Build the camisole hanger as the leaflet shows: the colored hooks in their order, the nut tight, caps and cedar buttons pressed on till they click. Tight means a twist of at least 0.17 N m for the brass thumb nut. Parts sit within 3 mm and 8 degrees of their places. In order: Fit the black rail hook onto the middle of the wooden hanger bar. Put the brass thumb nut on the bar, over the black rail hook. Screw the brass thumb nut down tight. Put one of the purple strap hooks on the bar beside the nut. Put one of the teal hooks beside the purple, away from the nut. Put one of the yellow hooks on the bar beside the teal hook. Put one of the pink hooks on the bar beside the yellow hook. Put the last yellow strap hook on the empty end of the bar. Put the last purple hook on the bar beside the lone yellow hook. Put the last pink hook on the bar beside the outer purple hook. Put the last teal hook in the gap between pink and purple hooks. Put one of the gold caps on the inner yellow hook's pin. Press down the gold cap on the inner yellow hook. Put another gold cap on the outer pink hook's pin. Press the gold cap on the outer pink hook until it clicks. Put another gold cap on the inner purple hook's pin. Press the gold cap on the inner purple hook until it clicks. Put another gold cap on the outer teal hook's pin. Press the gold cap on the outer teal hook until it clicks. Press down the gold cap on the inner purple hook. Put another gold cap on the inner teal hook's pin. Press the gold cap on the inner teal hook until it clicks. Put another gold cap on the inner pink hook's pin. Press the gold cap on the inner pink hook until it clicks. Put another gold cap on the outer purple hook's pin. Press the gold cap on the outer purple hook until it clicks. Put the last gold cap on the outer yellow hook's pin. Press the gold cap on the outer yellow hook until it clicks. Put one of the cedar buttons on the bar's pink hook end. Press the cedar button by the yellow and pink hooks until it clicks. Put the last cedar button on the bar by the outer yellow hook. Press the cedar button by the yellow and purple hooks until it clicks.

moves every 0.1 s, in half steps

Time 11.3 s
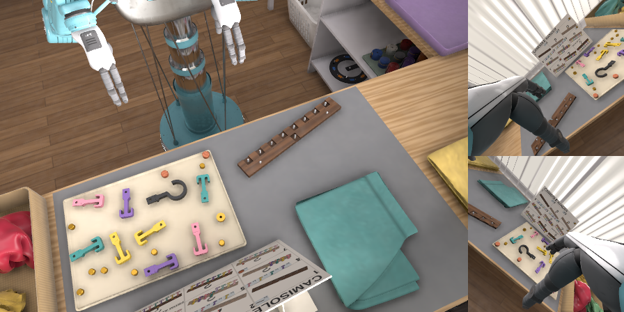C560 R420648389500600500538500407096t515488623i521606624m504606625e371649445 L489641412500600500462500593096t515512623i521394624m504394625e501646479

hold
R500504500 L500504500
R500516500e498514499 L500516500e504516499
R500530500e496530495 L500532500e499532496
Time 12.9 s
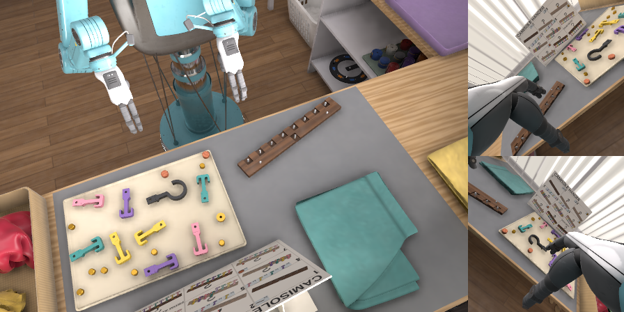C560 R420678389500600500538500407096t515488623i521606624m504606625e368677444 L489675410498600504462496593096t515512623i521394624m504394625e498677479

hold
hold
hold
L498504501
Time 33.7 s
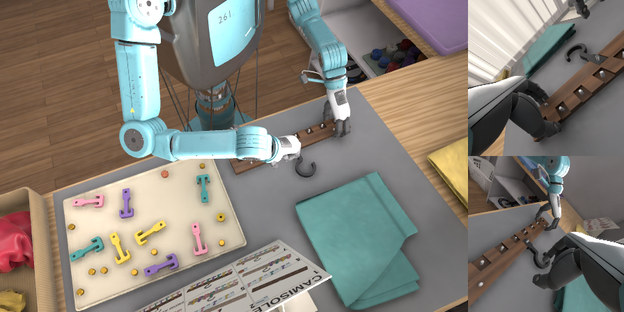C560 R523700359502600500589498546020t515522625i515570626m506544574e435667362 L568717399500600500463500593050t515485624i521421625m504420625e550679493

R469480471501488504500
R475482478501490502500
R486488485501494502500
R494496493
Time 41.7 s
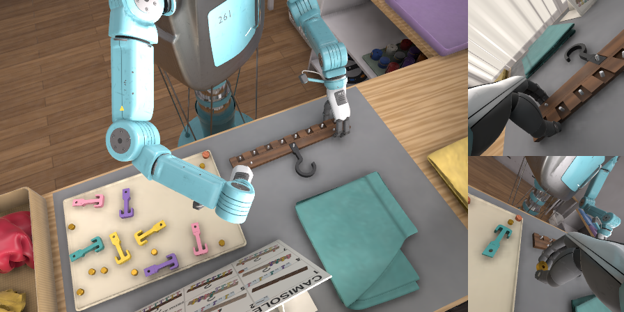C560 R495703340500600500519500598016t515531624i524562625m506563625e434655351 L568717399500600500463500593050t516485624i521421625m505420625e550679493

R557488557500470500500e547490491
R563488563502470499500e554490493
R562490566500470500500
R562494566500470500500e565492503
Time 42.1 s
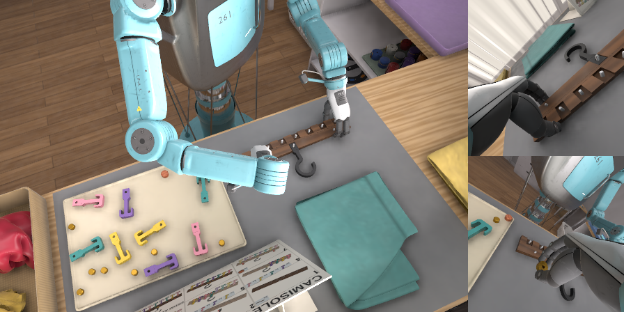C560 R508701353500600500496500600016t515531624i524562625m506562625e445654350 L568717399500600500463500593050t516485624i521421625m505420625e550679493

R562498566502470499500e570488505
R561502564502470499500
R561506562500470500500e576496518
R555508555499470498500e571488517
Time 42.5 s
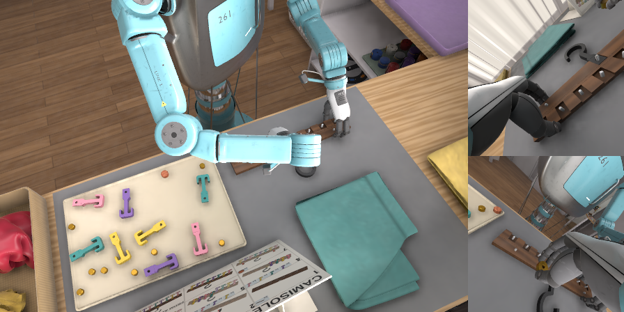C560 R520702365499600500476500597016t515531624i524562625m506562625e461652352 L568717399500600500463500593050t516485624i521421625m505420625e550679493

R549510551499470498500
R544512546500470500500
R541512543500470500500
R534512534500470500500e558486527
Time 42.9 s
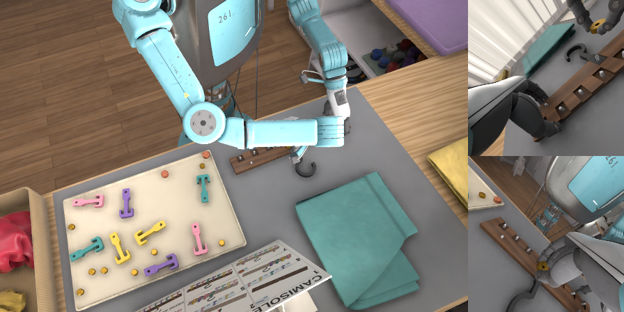C560 R531704376500600500452500588016t515531624i524562625m506562625e476651359 L568717399500600500463500593050t516485624i521421625m505420625e550678493

R529514529500470500500
R522514521499472498500e543484521
R515514517499476498500
R510512512500482500500e525488514
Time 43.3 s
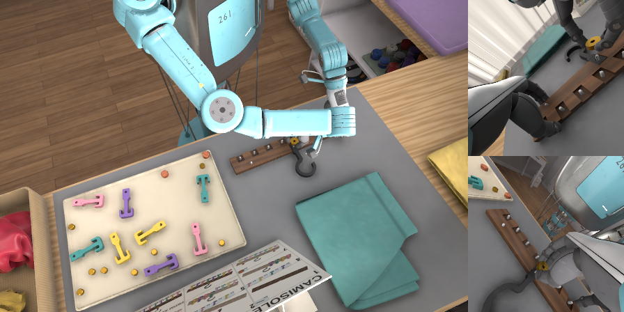C560 R535708380500600500436500577016t515531624i524562625m506562625e485648363 L568717399500600500463500593050t516485624i521421625m505420625e550679493

R508512508500488500500
R505512505500494500500
R501510504
R500506500
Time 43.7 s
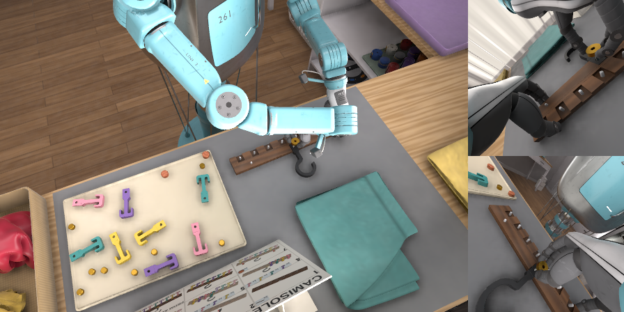C560 R536710381500600500433500574016t515531624i524562625m506562625e488647366 L568717399500600500463500593050t516485624i521421625m505420625e550679493

hold
R500500500
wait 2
R498504501
R496506501
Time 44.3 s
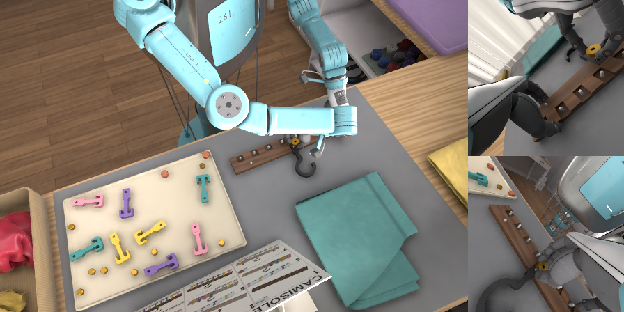C560 R536710381500600500433500574016t515531624i524562625m506562625e488647366 L568717399500600500463500593050t516485624i521421625m505420625e550679493

R496506501
R496506501
R498506501
R500506500
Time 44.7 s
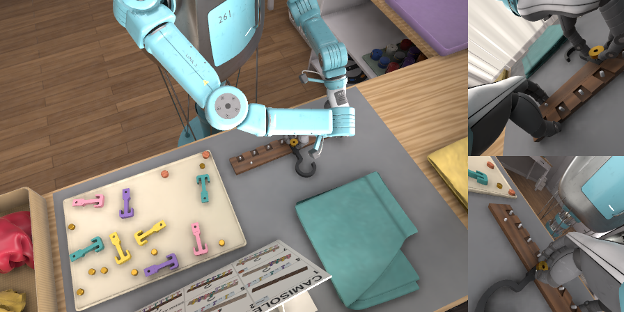C560 R535711381500600500433500574016t515531624i524562625m506562625e487648366 L568717399500600500463500593050t516485624i521421625m505420625e550679493

hold
R500504500
R500504500
R500504500
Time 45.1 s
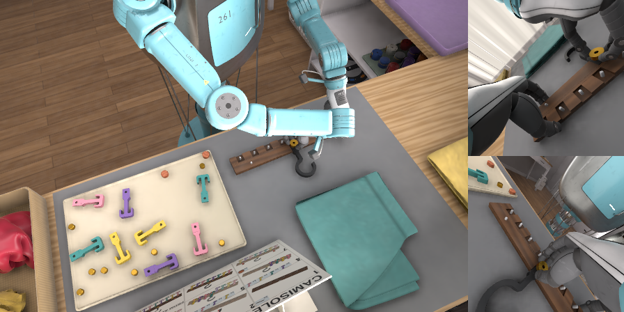C560 R535712381500600500433500575016t515531624i524562625m506562625e488648366 L568717399500600500463500593050t516485624i521421625m505420625e550679493

R500504500t504525490m500489495
hold
R500502500
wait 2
R500502500
hold
R500504500
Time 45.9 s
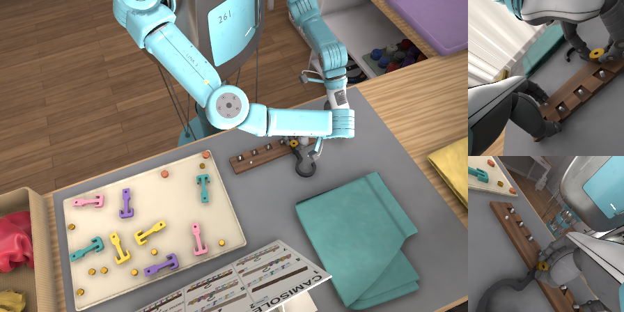C560 R535713381500600500433500574016t516531624i524562625m506562624e488648367 L567717399500600500463500593050t516485624i521421625m505420625e550679493

hold
R500504500
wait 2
R500504500500516500500
R500504500500532500500
R499504498500538500500e473506477
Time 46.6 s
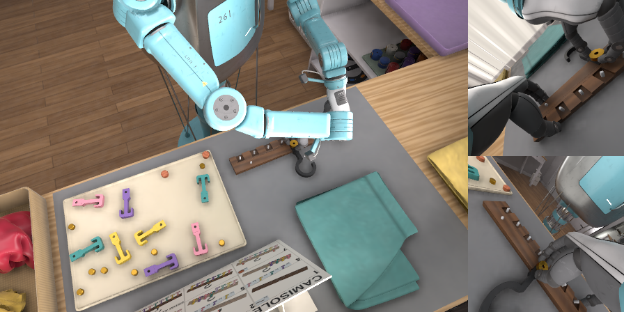C560 R535713381500600500439500579016t516531624i525562625m506562624e486649365 L567717399500600500463500593050t516485624i521421625m505420625e550679493

R500504500500540500500
R500504500500540500500
R500504500500540500500
R500504500500540500500
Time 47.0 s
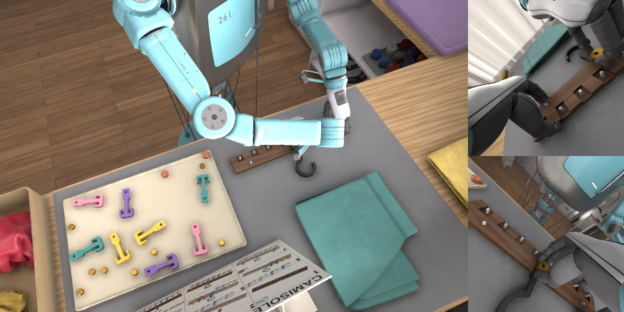C560 R535713381500600500467500594016t516532624i525562625m506563624e479651361 L567717399500600500463500593050t516485624i521421625m505420625e550679493

R500504500500540500500
R500504500500540500500
R498504501499540498500
R498504501499540498500
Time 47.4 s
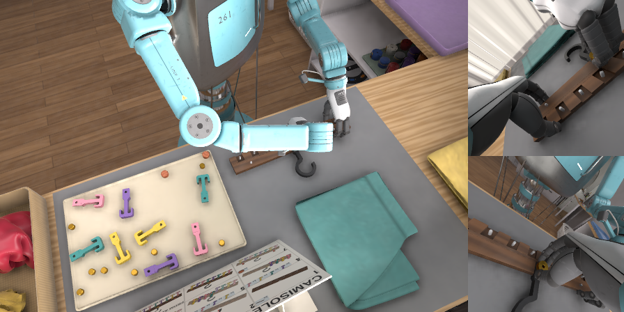C560 R535713381500600500495500600016t516531624i525562625m506562624e471653358 L568717399500600500463500593050t516485624i521421625m505420625e550679493

R500504500500540500500
R500504500502540499500
R500504500502540499500
R500504500500540500500
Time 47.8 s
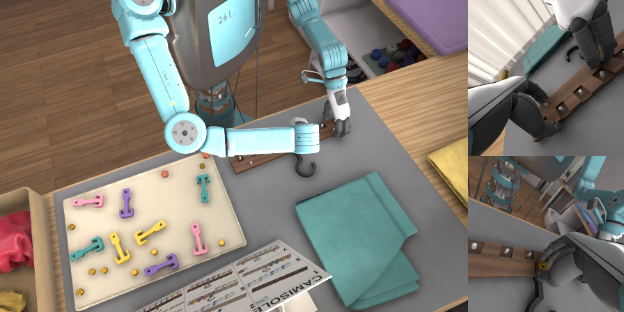C560 R535713381500600500524500597016t516531624i525562625m506562624e463656356 L568717399500600500463500593050t516485624i521421625m505420625e550679493

R500504500500540500500e464502491
R500504500500540500500
R500504500500540500500
R500504500500540500500
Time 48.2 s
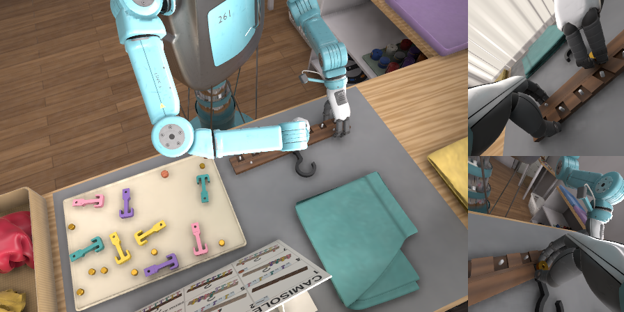C560 R535713381500600500551500586016t516531624i525562625m506562624e456656354 L568717399500600500463500593050t516485624i521421625m505420625e550678493

R500504500500538500500
R498504501500538500500
R499504502500540500500
R500504500500540500500
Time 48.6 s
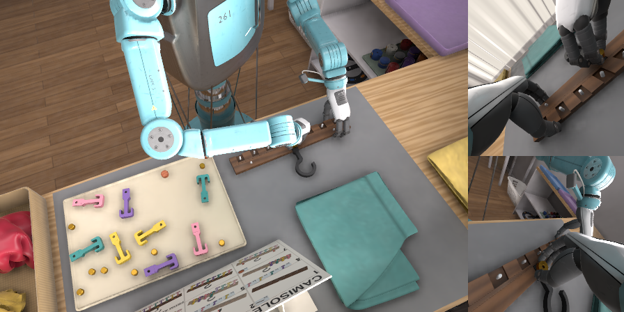C560 R535713381500600500573500569016t516531624i525562625m506562624e450658354 L568717399500600500463500593050t516485624i521421625m505420625e550678493

R500504500500540500500
R500504500500540500500
R500504500500540500500
R500504500500540500500
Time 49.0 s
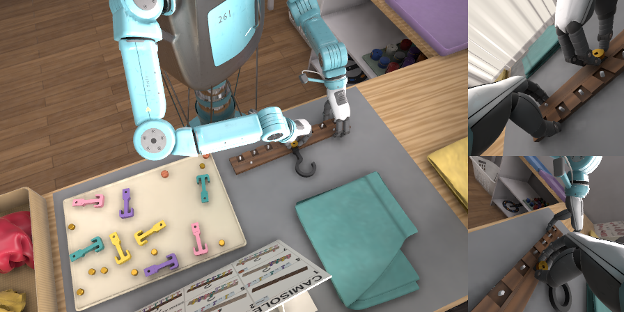C560 R535713381500600500589500545016t516531624i525562625m506562624e445660355 L568717399500600500463500593050t516485624i521421625m505420625e550678493

R501504502500540500500
R501504502500540500500
R500504500500540500500
R500504500500540500500
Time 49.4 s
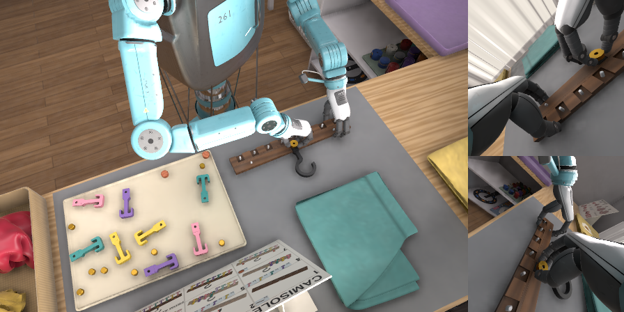C560 R535713382500600500598500518016t516531624i525562625m506562624e442664358 L568717399500600500463500593050t516485624i521421625m505420625e550678493

R500504500500540500500
R500504500500540500500
R500504500500540500500
R500504500500540500500
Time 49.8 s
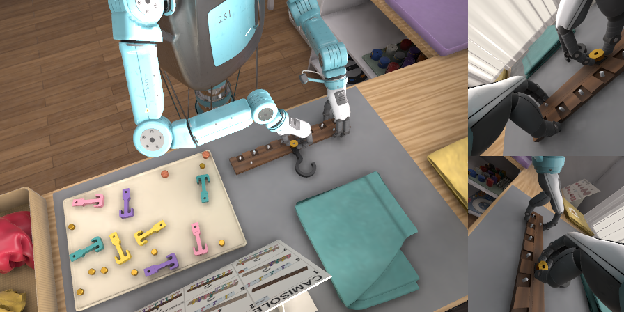C560 R535713382500600500599500489016t516531624i525562625m506562624e441669364 L568717399500600500463500593050t516485624i521421625m505420625e550678493

R500504500500540500500t502525491i497487496
R500504500500540500500
R501504502498540501500
R500504500498540501500
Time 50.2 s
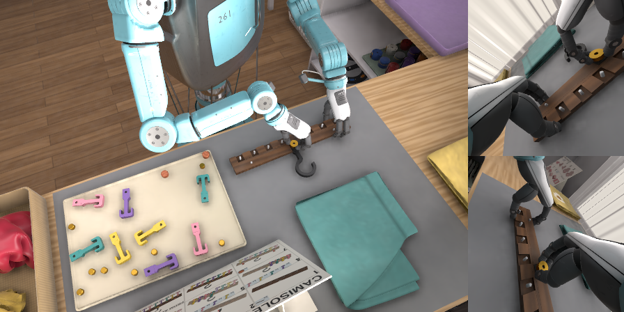C560 R535713382500600500592500461016t515531624i524561625m506562624e443674371 L568717399500600500463500593050t516485624i521421625m505420625e550678493

R500504500500536500500
R500504500500524500500
hold
hold
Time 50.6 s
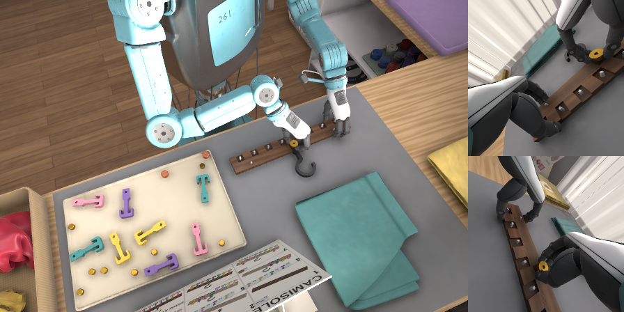C560 R535713382501600500584499445016t515531624i524561625m506562624e445677376 L568717399500600500463500593050t516485624i521421625m505420625e550678493

Rt503519494i498491497m500492497
Rt501507498i499497499m500497499
Rt500499500i500501500m500501500
Rt500499500i500501500m500501500
Rt500499500i500502500m500502500
Rt500498500i500502500m500502500
Rt500495500i500506500m500506500
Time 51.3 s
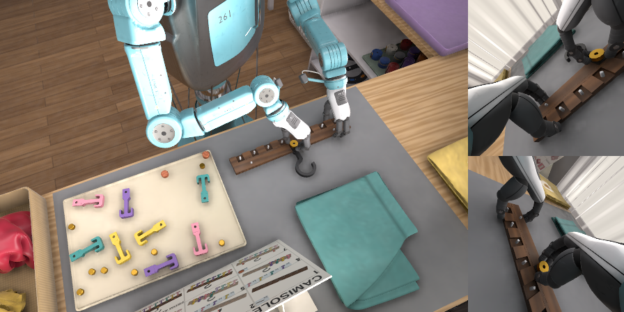C560 R535714382500600500584500445022t514528624i524564625m506565625e445677376 L568717399500600500463500593050t516485624i521421625m505420625e550678493

Rt501493500i500508500m500508500
Rt501495500i500506500m500505501
Rt500498500
hold
R499498498
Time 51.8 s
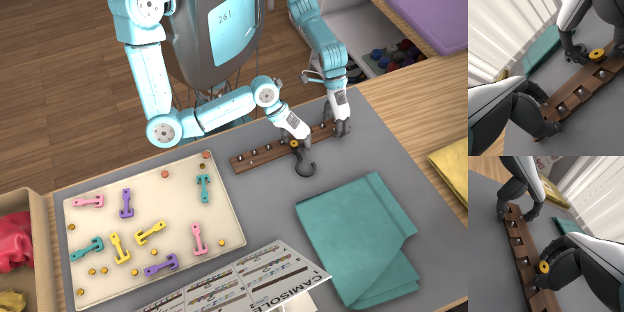C560 R535714382500600500584500445035t515522624i524571625m506572625e445677376 L568717399500600500463500593050t516485624i521421625m505420625e550678493

R501496498500496500500
R501496498500480500500e496486472
R500498500500458500500
R500500500501430502500
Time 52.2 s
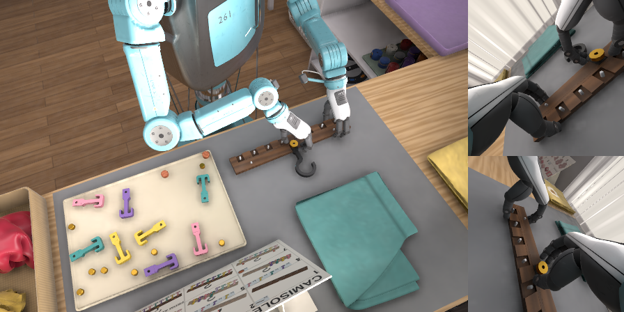C560 R536713382500600499591500459035t515522624i524571625m506572625e443675371 L568717399500600500463500593050t516485624i521421625m505420625e550679493

R500500500501410502500
R499500498502402499500
R499500498502400499500
R499498498502400499500
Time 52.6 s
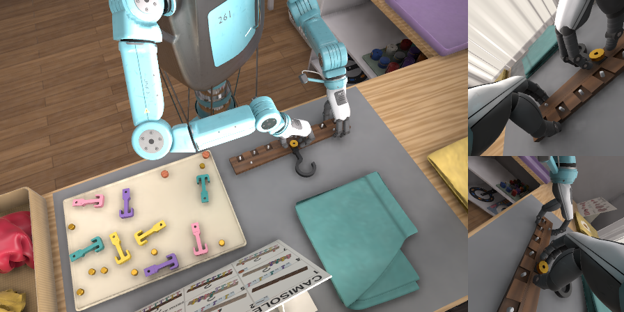C560 R535713382499600499596501527035t515522624i524571625m506572625e443663357 L568717399500600500463500593050t516485624i521421625m505420625e550679493

R501498498502400499500 Lt502465491i500523496m499512497
R502498499502400499500
R502498501502398501500
R502500501502398501500
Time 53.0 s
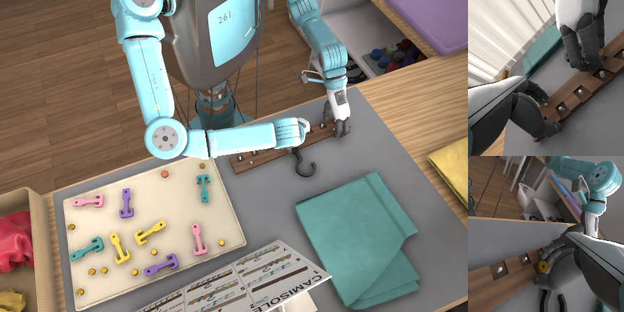C560 R535713381500600499561501579035t515522624i524571625m506571625e455655353 L567717399500600500463500593050t516485624i521421625m504420625e550679493

R502500501502398501500
R501500502500398500500
R501498502500400500500
R500500500499400502500
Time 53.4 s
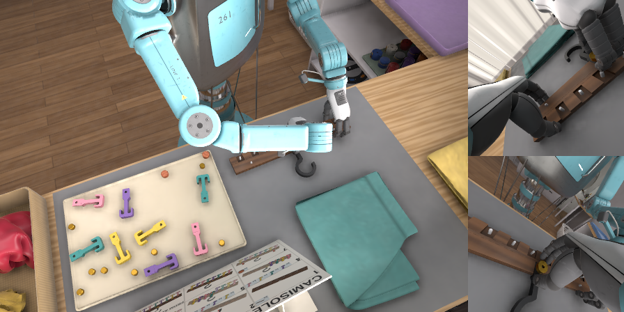C560 R535713381501600501482500598035t515522624i524571625m506571625e475651358 L567717399500600500463500593050t516485624i521421625m504420625e550679493

R500500500499402502500
R500498500498418501500
R500498500498442501500
R498500501498468501500
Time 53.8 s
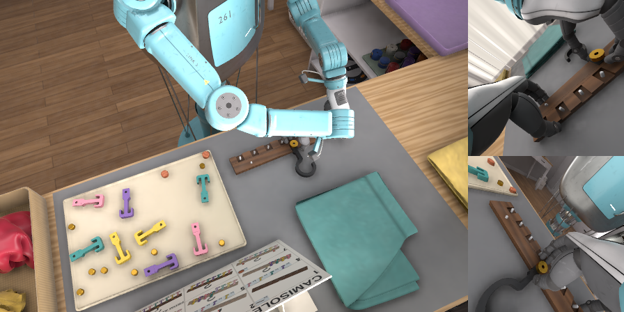C560 R536713381501600501430500572035t515522624i524571625m506571625e488647366 L568717399500600500463500593050t516485624i521421625m504420625e550679493

hold
hold
Rt500504500i500497500m500497500
Rt500506500i500495500m500495500
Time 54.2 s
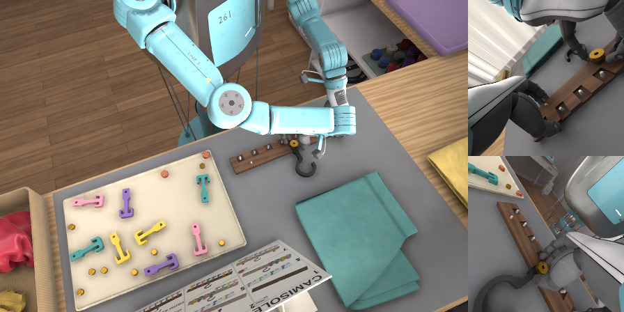C560 R535713381500600500427500568031t515524624i524570625m506570625e489647367 L568717399500600500463500593050t516485624i521421625m504420625e550679493

Rm500495500
Rt500505500i500495500m500495500
Rt500504500i500495500m500495500
Rt500499500i500495500m500495500
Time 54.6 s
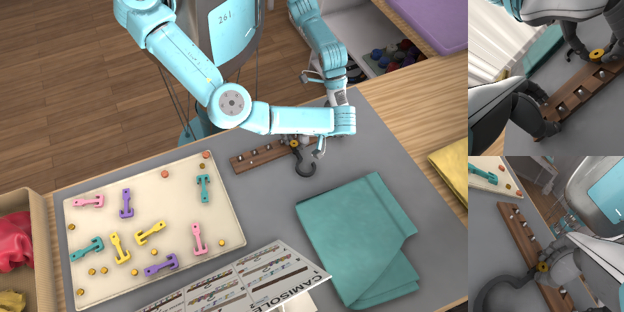C560 R535713381500600500427500568021t515528625i524563625m506564626e489647367 L568717399500600500463500593050t516485624i521421625m504420625e550679493

Rt500499500i499495500m500494500
Rt501505499i499498500m500498499
Rt502516496i499495498m500494497
Rt503526491i498491496m500491495
R502500499500504500500t503527490i498489496m499489495
R500500500500522500500i498488496m499488495
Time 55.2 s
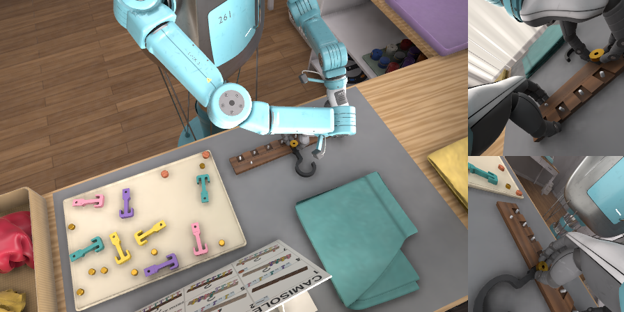C560 R535713381500600500428500569017t515530624i524562625m506562625e489647367 L568717399500600500463500593050t516485624i521421625m504420625e550679493

R500500500500544500500
R500500500500570500500m500488494e451512466
R500500500500592500500
R500500500500602500500
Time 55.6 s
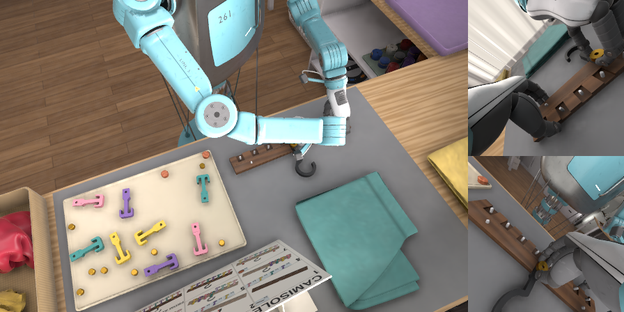C560 R536713381500600500468500595016t515531624i524562625m506562625e479650361 L568717399500600500463500593050t515485624i521421625m504420625e550678493

R500500500500604500500
R500500500500604500500
R499500498501604498500e403516471
R499500498501602498500
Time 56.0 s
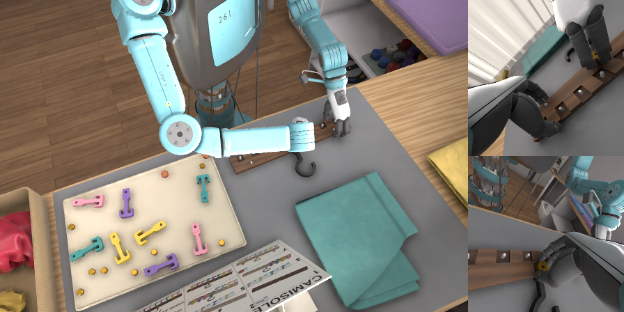C560 R535713381499600499542501591016t515531624i524562625m506562625e459655354 L568717399500600500463500593050t515485624i521421625m504420625e550679493

R498500501500602500500
R498500501500602500500
R501500502499600498500
R501500502499600498500e461548538
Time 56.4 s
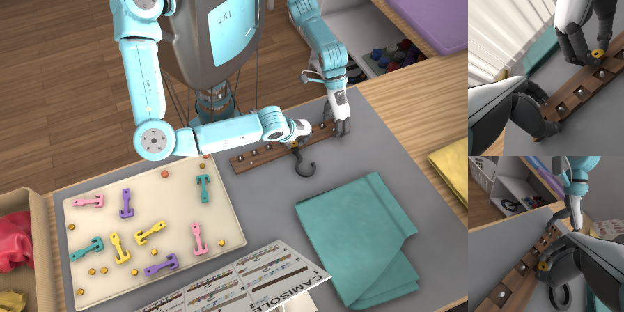C560 R535713381499600500593501538016t515531624i524562625m506562625e445659354 L567717399500600500463500593050t515485624i521421625m504420625e550679493

R500500500499602498500
R500500500499604498500
R502500499498602501500
R502500499498586501500
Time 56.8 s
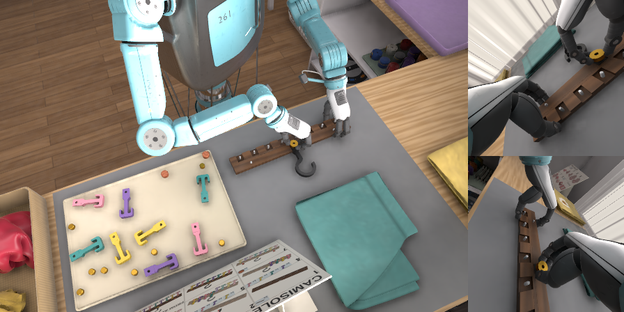C560 R535713382500600501594500465016t515531624i524562625m506562625e443672367 L568717399500600500463500593050t515485624i521421625m504420625e550679493

R502498499498564501500
R500498500498536501500
R500500500498514501500
hold
